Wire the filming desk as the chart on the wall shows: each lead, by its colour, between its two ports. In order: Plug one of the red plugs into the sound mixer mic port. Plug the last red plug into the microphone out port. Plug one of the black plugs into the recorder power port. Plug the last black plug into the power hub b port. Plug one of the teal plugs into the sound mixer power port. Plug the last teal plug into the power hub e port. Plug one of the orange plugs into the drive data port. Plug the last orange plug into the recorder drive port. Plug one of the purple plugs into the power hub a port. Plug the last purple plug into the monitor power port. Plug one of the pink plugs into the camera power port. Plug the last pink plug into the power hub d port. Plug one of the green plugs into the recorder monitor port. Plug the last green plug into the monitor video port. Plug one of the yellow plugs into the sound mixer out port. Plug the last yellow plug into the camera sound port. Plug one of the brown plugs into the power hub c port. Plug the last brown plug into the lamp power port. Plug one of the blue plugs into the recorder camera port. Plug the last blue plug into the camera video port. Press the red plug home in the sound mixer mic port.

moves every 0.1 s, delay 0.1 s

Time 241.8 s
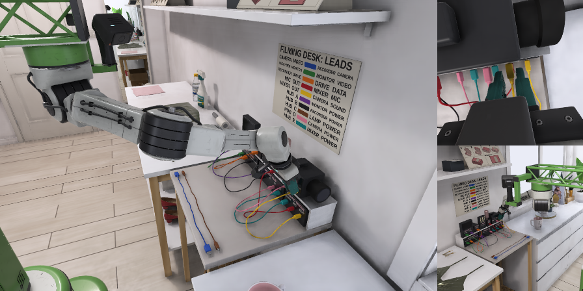C528 R561637428540591515535500406020e472556371

R477485486500510500500
R473488482500515499500
R473493482501516499500
R475497485501516499500e485500485
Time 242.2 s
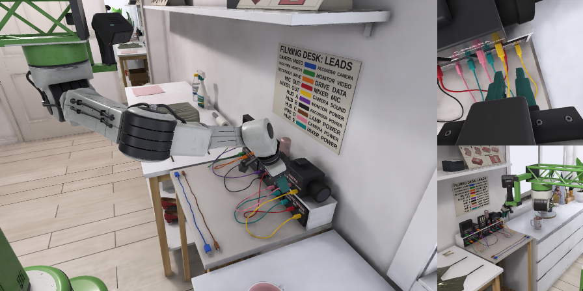C528 R550632421543590507516500401020e464554361

R477500487500516499500
R479501489500515499500
R481500489500515499500
R480504490500515500500
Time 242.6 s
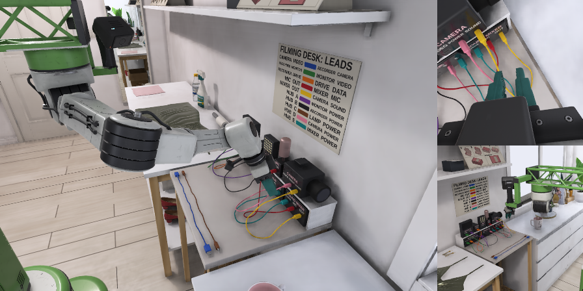C528 R541632416545589497493500400020e459556357

R481504490500515500500
R482504489500515500500e495504496
R482504490499515500500
R482505491499515499500
